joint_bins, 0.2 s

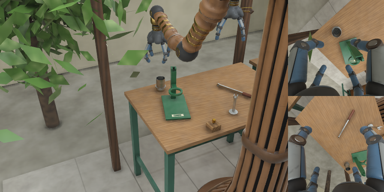R joints 68 76 -105 114 71 -82 -41, 582 -348 1158, 0 0 -100, 0 100 0, 195, tips 0 -110 179, 109 0 179, 0 109 179, -109 0 179. L joints -11 31 -2 76 1 -107 103, 739 102 1058, -1 1 -100, 0 -100 -1, 121, tips 0 75 179, 65 0 179, 0 -65 179, -65 0 179. Torso joints 654. Base. Camera -689 1030 1854, 73 -42 -54, -52 -85 -4

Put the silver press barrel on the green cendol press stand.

128 128 128 128 128 128 128 255 128 128 128 128 128 128 128 128 128 128 128 128 124 136 128 109 128 140 132 139 128 123 128 128 128 128 128 128 128 128 128 128 128 128 128 128
